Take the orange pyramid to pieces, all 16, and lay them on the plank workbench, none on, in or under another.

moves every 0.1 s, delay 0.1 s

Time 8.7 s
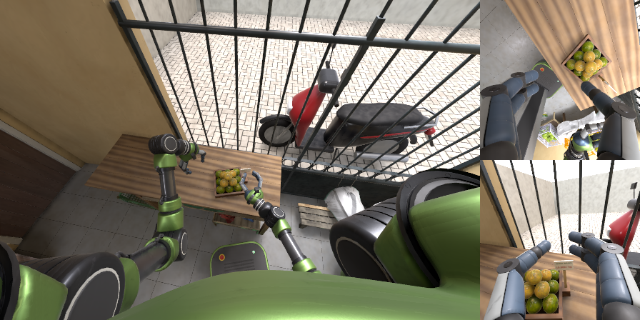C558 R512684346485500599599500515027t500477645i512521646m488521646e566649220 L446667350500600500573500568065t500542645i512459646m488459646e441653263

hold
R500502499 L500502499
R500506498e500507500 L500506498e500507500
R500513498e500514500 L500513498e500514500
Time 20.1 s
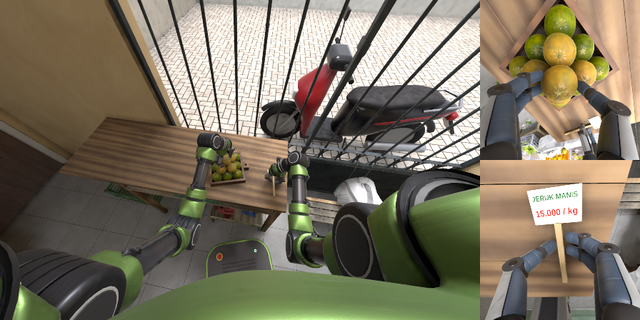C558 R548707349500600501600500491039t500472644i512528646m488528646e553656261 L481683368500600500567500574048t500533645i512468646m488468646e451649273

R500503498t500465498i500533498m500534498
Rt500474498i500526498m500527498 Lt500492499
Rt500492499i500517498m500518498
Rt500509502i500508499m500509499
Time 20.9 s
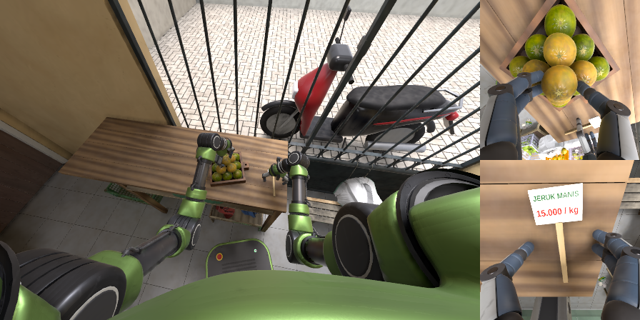C558 R547706348500600500600500491077t500454645i512548646m488548646e553656261 L481682368500600500567500574047t500532645i512468647m488468646e451649273

R488476502500504500500t500506500i500493501m500493501 L486474502
R476473504500507500500t500501500i500499500m500499500 L472477504
R464473507500511500500t500504500i500497500m500497500 L455489507
R455473509500514500500t500501500i500497500m500497500 L443502509
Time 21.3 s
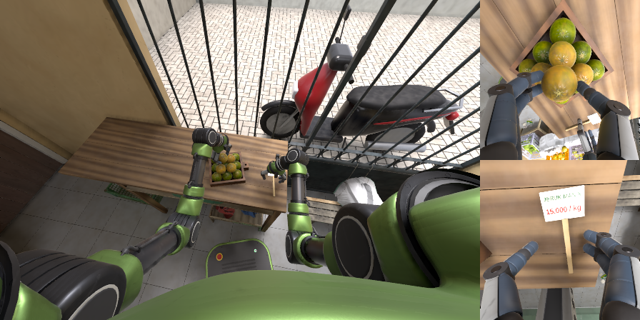C558 R540698350500600500598500483068t500458645i512543647m488543647e553656261 L471676369500600500567500574047t500532645i512468647m488468646e449648275

R450474511500516500500t500503500 L435513511
R447475511500516500500t500499500 L433519511
R447476511500516500500t500499500 L432520511
R447476510500516501500t500499500 L433520511
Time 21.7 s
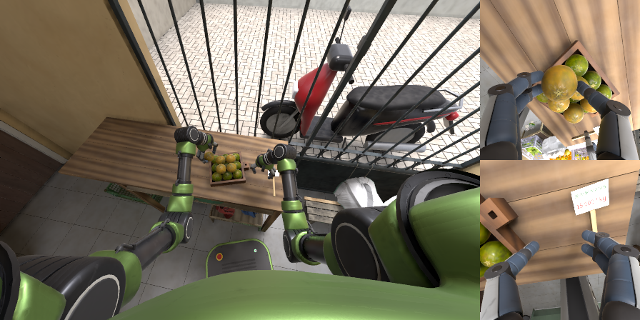C558 R524690353501600500594499465066t500458645i512541647m488541647e551655264 L450682373500600499567500574047t500532645i512468647m488468646e443648276

R447475510501516501500 L432519512
R448475510501516501500 L432519513
R448477510501516501500 L433520513
R449481510500515501500 L433520513
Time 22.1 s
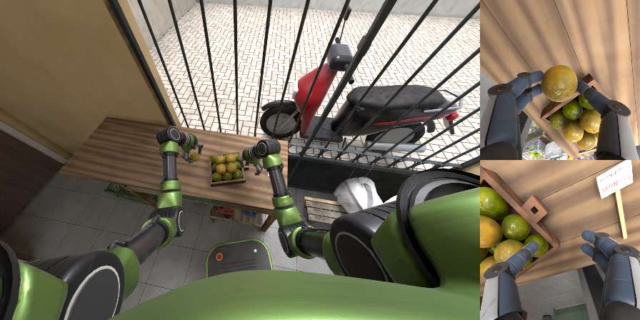C558 R509684357501600500587499451066t500458645i512541647m488541647e548654269 L431688377500600499567500574047t500532645i512468647m488468646e435645280

R453487510500512501500 L434519512
R458492509500509500500 L434517511
R466497506501506500500 L439512509
R472500504 L446507507
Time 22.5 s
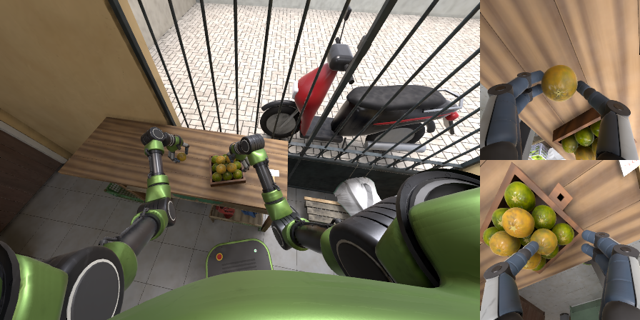C558 R494680360501600500580499441066t500458645i512541647m488541647e543653275 L408694381500600499567500574047t500532645i512468647m488468646e427640286

R479503502 L457503506
R484504502 L468501505
L481500503
R496501501 L491499501
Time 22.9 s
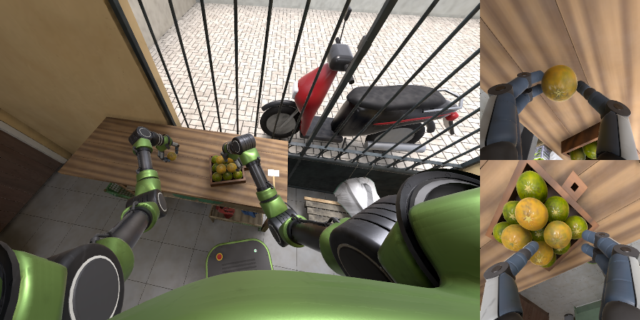C558 R489682361501600500580500440066t500458645i512541647m488541647e541652277 L398695383500600500567500574047t500532645i512468647m488468646e421636290

hold
hold
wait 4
R502500499 L502499499
hold
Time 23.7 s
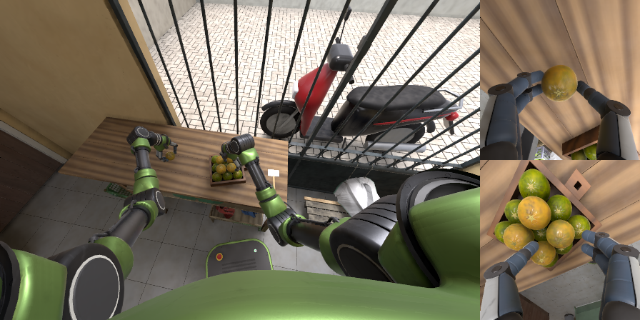C558 R488682361500600500580500440066t500458645i512541647m488541647e541652277 L397695383500600500567500574047t500532645i512468647m488468646e420636291

hold
hold
R501507499 L501505499
R501515499 L502512500
R501521498500501500500 L502516500
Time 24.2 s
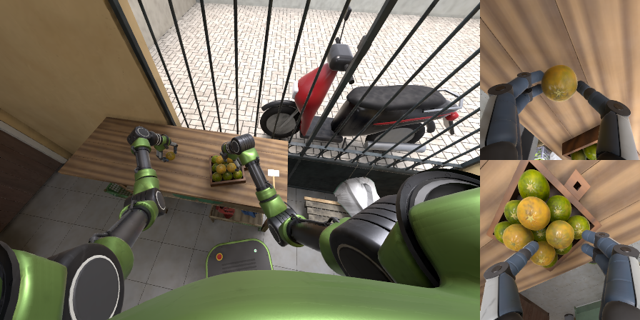C558 R489683361500600500580500440066t500458645i512541647m488541647e541652276 L398696383500600500567500574047t500532645i512468647m488468646e420636291

R501521499 L503517500
R501519499 L502515499
R501515500 L501513499
R501510499 L501508499
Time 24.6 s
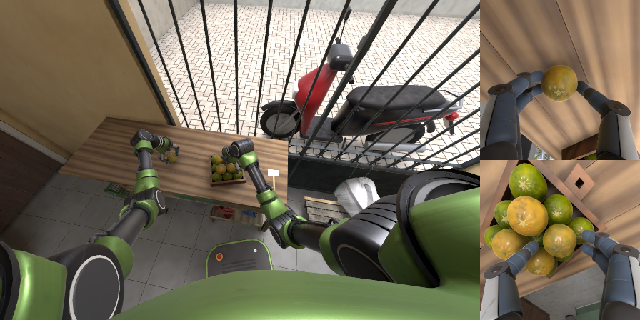C558 R489690361500600500580500439066t500458645i512541647m488541647e542653275 L398702383500600499567500574047t500532645i512468647m488468646e420635291

hold
hold
hold
Rt500504500i500496500m500496500 Lt500494499i500506499m500505499
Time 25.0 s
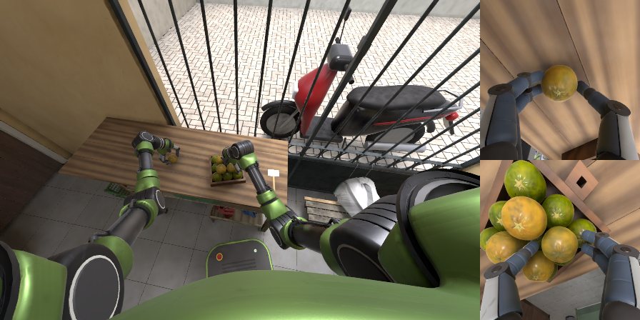C558 R489691361500600500580500439066t500458645i512541647m488541646e542653275 L398703384500600500567500574047t500532645i512468647m488468646e420635292

Rt500512500i500488500m500488500 Lt500498500i500502500m500502500
Rt500512500i500488500m500488500 Lt500501500i500499500m500499500
Rt500512500i500488500m500488500 Lt500502500i500498500m500498500
Rt500501500i500501500m500500499 Lt500503500i500497500m500496500
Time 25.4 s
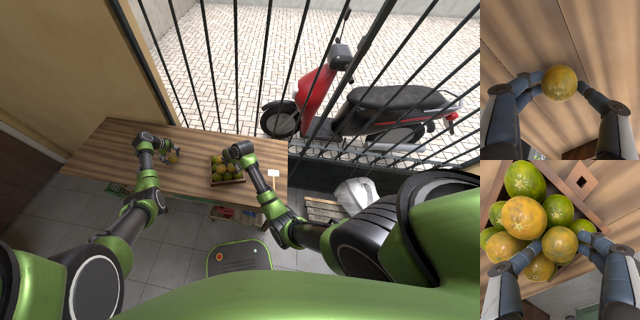C558 R489691361500600501580500439049t500466646i512532647m488532647e542653275 L398703384500600500567500574049t500534645i512467647m488467646e420635292

Rt500504499i500499499m500498499 Lt500504500i500496500m500496500
R501501499499500500500t500507498i500496499m500496499 Lt500508500i500493500m500493500
Ri500494499m500494499 Lt500506500
Rt500508499i500492499m500492499
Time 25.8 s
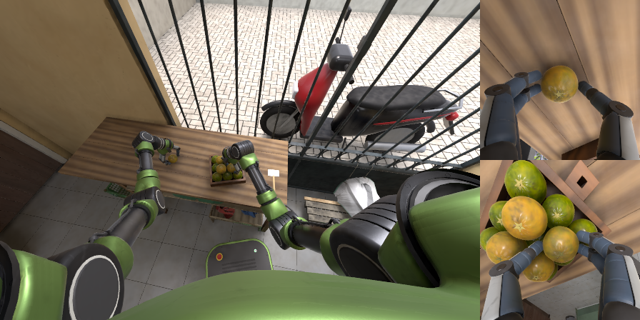C558 R489691361500600500580500439048t500467645i512533647m488533646e542653275 L398703383500600500567500574061t500540645i512462647m488462646e420635292

Rt500508499
R501499499m500492499 L501497499
R501494499 L502487499
R501487499 L505476498
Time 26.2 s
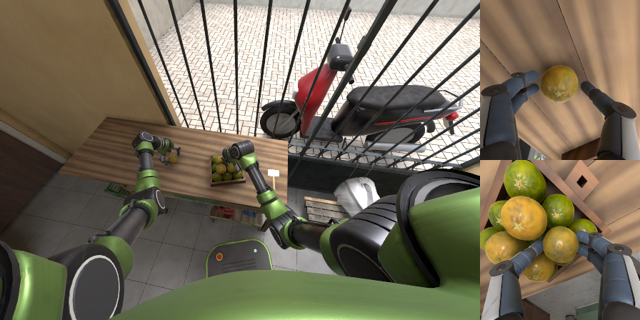C558 R489691361500600500580500439047t500467645i512531647m488532646e542653275 L398702383500600500567500574065t500541645i512459647m488459646e420635291

R502480499 L518469494
R505476497 L533468489
R514478492500499500500 L549472484
R524484487500498500500 L559476481
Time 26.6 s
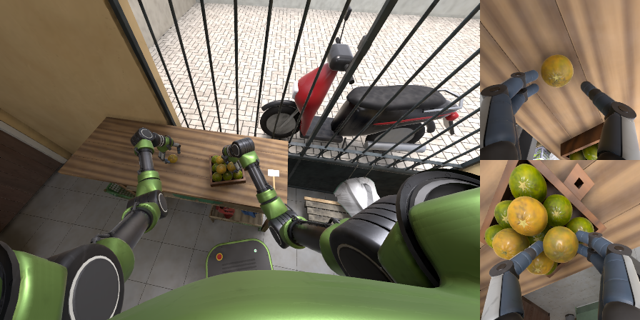C558 R490685360500600500580500440047t500468645i512531647m488532646e542653275 L406693381500600500567500574065t500541645i512459647m488459646e425640287

R533494482 L564481479
R538502479500497500500 L565483477
R539507479500497500500 L565484477
R539509479500497500500 L565484477
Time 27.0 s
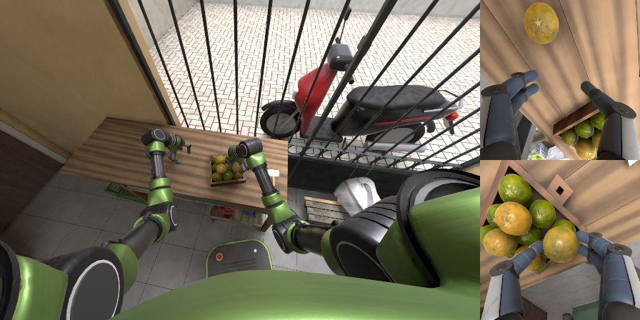C558 R499684355500600500581500441047t500468645i512531647m488532646e547655268 L424688375499600500567500574065t500541645i512459647m488459646e434646278

R540510479500497500500 L565483478
R541511478500497500500 L565483479
R541512478 L565484479
R539512477500498500500 L564486479
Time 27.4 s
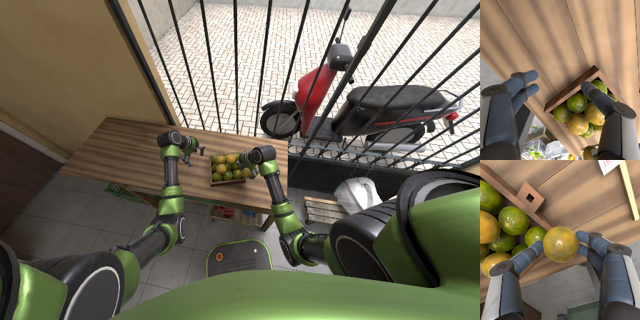C558 R514688348500600500583500445047t500468645i512531647m488532646e551656258 L447682368500600500567500574065t500541645i512459647m488459646e441649272

R536511479500498499500 L561490480
R533511482500498499500 L557494481
R527510486 L549499483
R523509489 L540502486
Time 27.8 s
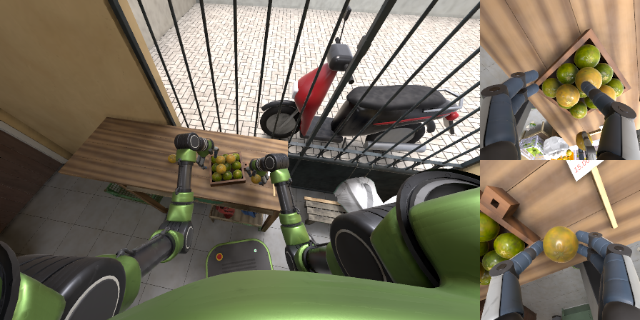C558 R523691343500600500584500446047t500468645i512531647m488532646e553656250 L464680363499600500567500574065t500541645i512459647m488459646e446651268

R518508491 L530505489
R514507493 L522505492
R509505495 L513504494
L507502496
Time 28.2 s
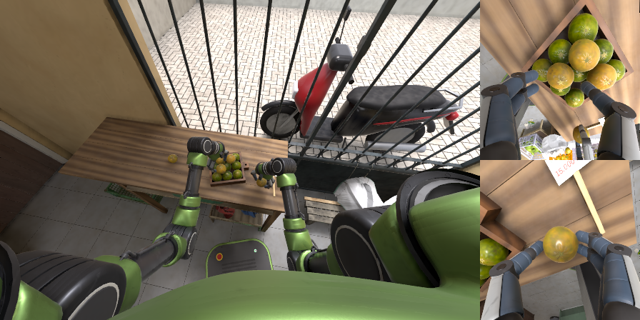C558 R530694340500600500584500446047t500468645i512531647m488532646e553656246 L474681359500600500567501574065t500541645i512459647m488459646e448652265

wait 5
L499499499
R499499499
hold
L499500500
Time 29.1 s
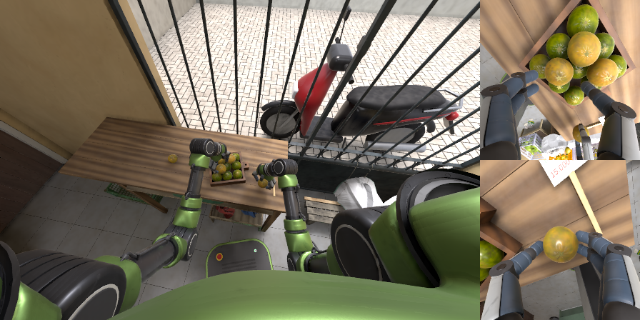C558 R530695340500600500584500446047t500468645i512531647m488532646e553656246 L475682359500600500567500574065t500541645i512459647m488459646e448652265

hold
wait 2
R500506500 L499507499
R500512500 L499515499
R501517500 L498521500
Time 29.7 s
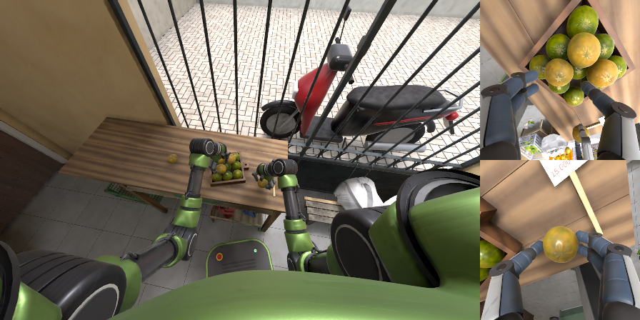C558 R530696340500600500584500446047t500468645i512531647m488532646e553656246 L474683359500600500567500574065t500541645i512459647m488459646e448652265

R501517500 L498522500
R501516499 L499519501
R500514499 L499516500
L500510500501500500500
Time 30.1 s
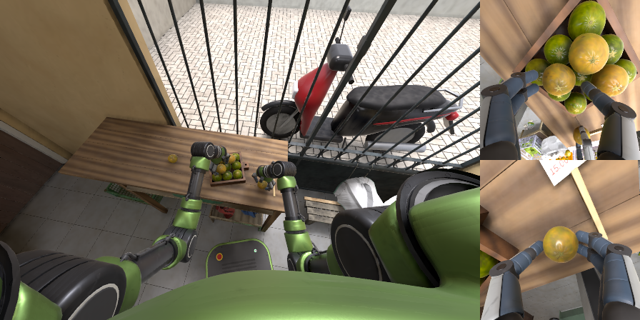C558 R530701340500600500584500446047t500468645i512531647m488532646e553656245 L474689360500600500567500574065t500541645i512459647m488459646e448652264

R500505499
hold
R500500499
hold
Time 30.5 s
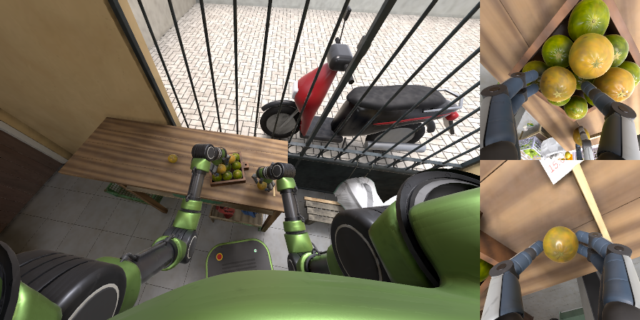C558 R530703340500600500584500446047t500468645i512531647m488532646e553656245 L474691360500600500567500574065t500541645i512459647m488459646e448652263

hold
Rt500504499i500497499m500496499 Lt500491500i500508500m500508500
Rt500499500i500499500m500499500 Lt500488500i500512500m500512500
Rt500498500i500502500m500502500 Lt500488500i500512500m500512500
Rt500498500i500503500m500503500 Lt500489500i500499500m500499500
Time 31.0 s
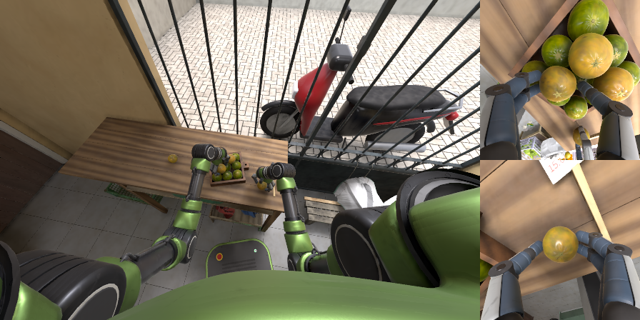C558 R530703340500600500584500446050t500465645i512533647m488533646e553656245 L474691360500600500567500574049t500533646i512467647m488467647e448652263

Rt500497500i500504500m500504500 Lt500499500i500501500m500499500
Rt500493500i500508500m500508500 Lt500497499i500505499m500504499
Lt500496498i500510498m500509498
Li500508498m500508499
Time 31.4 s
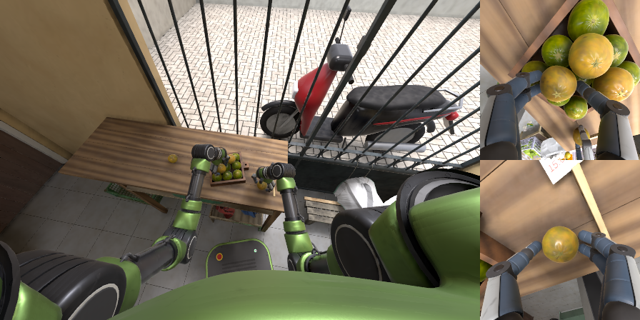C558 R530703340500600500584500446062t500460645i512539647m488539647e553656245 L474691360500600500567500574048t500532645i512467647m488467646e448652263

Rm500502500 Lt500492498i500508498m500507499
Lt500491499i500507499
R500494499 L500494499
R500485499 L500484499
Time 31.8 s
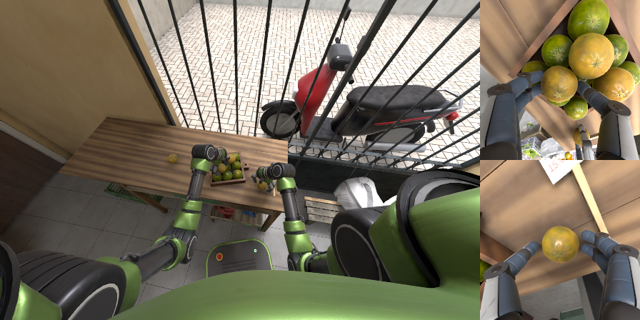C558 R530703340500600500584500446065t500458645i512541647m488541646e553656245 L474691360500600500567500574047t500532645i512468646m488468646e448652263

R496473502 L493476500
R490465507 L480473501
R480464514500501500500 L464480501
R469468524500502500500 L449492502
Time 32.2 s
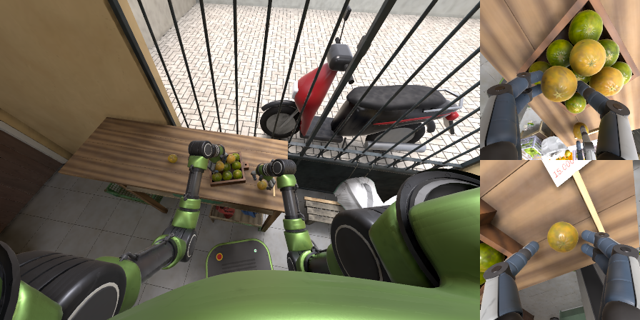C558 R527694342500600500584500446065t500458645i512541647m488541646e553656249 L469684360500600500567500574046t500531645i512468646m488468646e446652265

R461474532 L439503502
R455478536500503501500 L432510502
R453481537500503501500 L430513502
R453481536500503501500 L430513502
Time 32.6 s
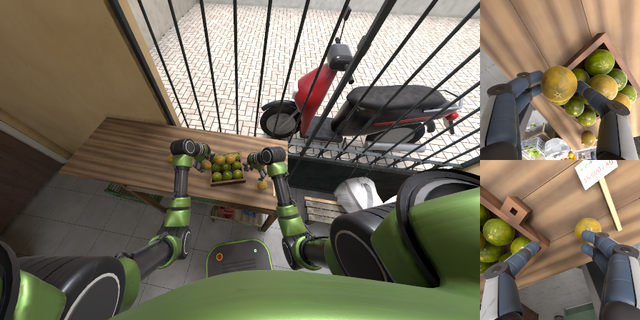C558 R513685354500600500582500443065t500458645i512541647m488541646e550655263 L446687361500600500567500574046t500531645i512468646m488468646e442652264

R454482536500503500500 L431514502
R454483536500503500500 L432515502
R455485535501503500500 L432515502
R458489533 L431514502
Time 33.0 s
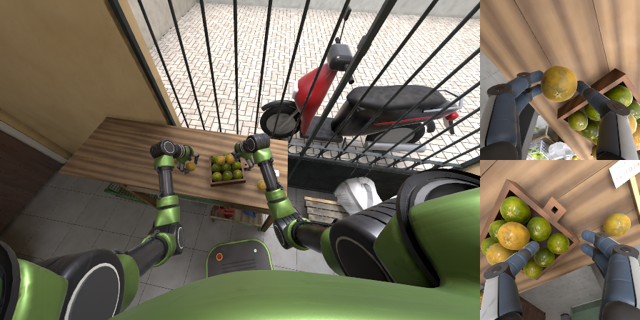C558 R498680366500600500581499441065t500458645i512541647m488541646e543652278 L424692362500600500567500574046t500531645i512468646m488468646e436651266

R464494528501502501500 L434512501
R471498523 L441509501
R478502518 L452506500
R484504514 L462503500
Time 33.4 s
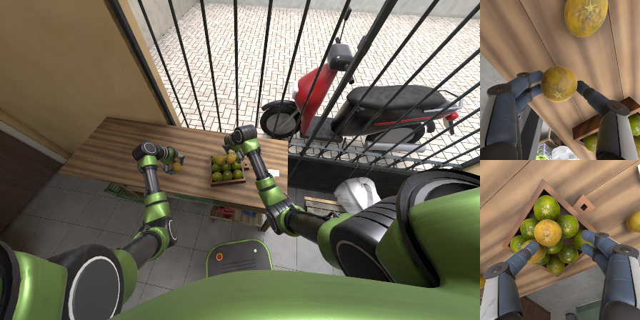C558 R489680374500600500580500439065t500458645i512541647m488541646e538648287 L406695363500600500567500574046t500531645i512468646m488468646e429649270

R490505510 L474501500
R495503505
hold
hold
